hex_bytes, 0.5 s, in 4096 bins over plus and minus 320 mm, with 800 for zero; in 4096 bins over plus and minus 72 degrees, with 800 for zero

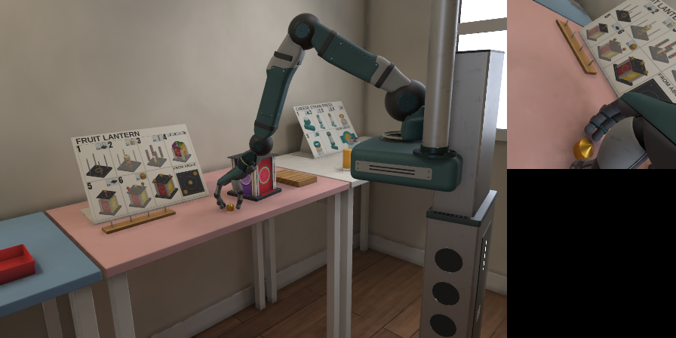R -98 418 1209, 0 100 0, -94 0 33, 40, tips 15 19 124, 21 74 125, 4 74 125. Base. Camera 437, -1 24 97, 100 4 0

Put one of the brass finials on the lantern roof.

7FF80480A800800800ABC8008228008007E68008007DD800800800800
